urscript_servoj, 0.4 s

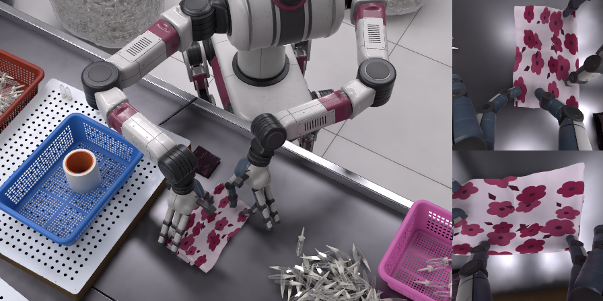R joints 129 61 89 93 -87 -84 81, 700 -367 24, 11 9 -99, 65 -76 0, 126, tips 0 -75 145, 23 103 129, 0 74 147, -23 101 131. L joints 126 -9 90 70 74 65 -58, 694 -238 31, 32 -37 -87, -77 -63 -1, 22, tips 0 21 145, 23 -102 129, 0 -19 147, -23 -99 132. Torso joints 25. Camera 1615 -486 1647, -56 13 -82, 23 97 0
servoj([2.2446, 1.0680, 1.5525, 1.6208, -1.5268, -1.4580, 1.4124]) # right
rq_move(0) # right
set_thumb([0.000, -0.075, 0.145]) # right
set_index([0.023, 0.103, 0.129]) # right
set_middle([0.000, 0.074, 0.147]) # right
set_ring([-0.023, 0.101, 0.131]) # right
servoj([2.1915, -0.1655, 1.5660, 1.2197, 1.2986, 1.1303, -1.0137]) # left
rq_move(211) # left
set_thumb([0.000, 0.021, 0.145]) # left
set_index([0.023, -0.102, 0.129]) # left
set_middle([0.000, -0.019, 0.147]) # left
set_ring([-0.023, -0.099, 0.132]) # left
set_torso([0.025])

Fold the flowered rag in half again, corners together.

servoj([2.2342, 1.0674, 1.5441, 1.6190, -1.5307, -1.4404, 1.4097]) # right
set_thumb([0.000, -0.075, 0.146]) # right
set_ring([-0.023, 0.104, 0.129]) # right
servoj([2.1643, -0.1775, 1.5486, 1.1905, 1.2881, 1.1022, -1.0282]) # left
rq_move(212) # left
set_thumb([0.000, 0.020, 0.145]) # left
set_index([0.023, -0.102, 0.130]) # left
set_middle([0.000, -0.018, 0.147]) # left
set_ring([-0.023, -0.103, 0.128]) # left
